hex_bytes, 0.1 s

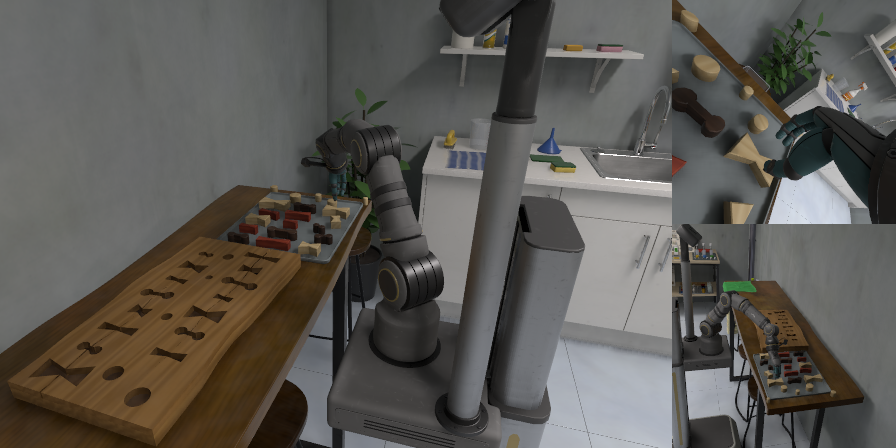R 8 505 1262, 0 100 0, 31 0 95, 32, tips 13 17 105, 20 62 105, 5 62 105. Base. Camera 580, 0 43 90, 100 -1 0

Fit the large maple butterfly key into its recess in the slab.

8107FF88C8008027E498B800800800800800800800800800800800800
